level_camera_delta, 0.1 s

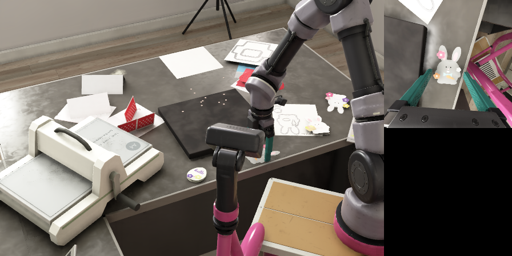R 198 1113 1372, 0 100 0, 51 0 -86, 80. Camera 2057, -1 60 80, 100 1 0

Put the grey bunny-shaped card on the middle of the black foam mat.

R499510499500500501500
